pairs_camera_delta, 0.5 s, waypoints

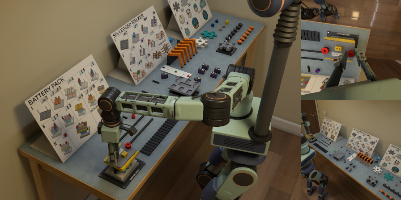R -136 220 1443, 0 79 61, -15 61 -78, 31. Base. Camera 1173, 1 -79 -61

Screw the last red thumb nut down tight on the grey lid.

position x=+0 y=-9 z=-7 rotation rx=-0.1 ry=+0.0 rz=+0.1 grip=+1 | base forward=+0 left=+0 turn_left=+0.0
